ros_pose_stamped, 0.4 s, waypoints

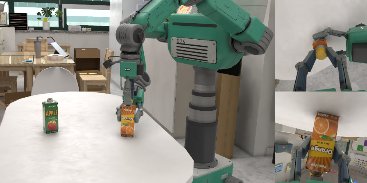R 630 235 66, 65 63 -42, -70 71 0, 46. L 627 232 127, 0 0 -100, -71 -70 0, 27. Base. Camera 1261 1133 401, -58 -78 -22, -81 59 3
right_pose: {position: {x: 0.6302, y: 0.2350, z: 0.0658}, orientation: {x: -0.318, y: 0.780, z: 0.203, w: 0.499}}
right_gripper: {position: 0.0465}
left_pose: {position: {x: 0.6267, y: 0.2320, z: 0.1275}, orientation: {x: 0.923, y: -0.385, z: 0.000, w: 0.002}}
left_gripper: {position: 0.0265}
base: {forward: 0.0000, left: 0.0000, turn_left: 0.000}

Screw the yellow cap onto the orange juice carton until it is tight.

right_pose: {position: {x: 0.6300, y: 0.2348, z: 0.0649}, orientation: {x: -0.319, y: 0.781, z: 0.203, w: 0.497}}
right_gripper: {position: 0.0410}
left_pose: {position: {x: 0.6272, y: 0.2322, z: 0.1216}, orientation: {x: 0.923, y: -0.386, z: -0.003, w: 0.001}}
left_gripper: {position: 0.0000}
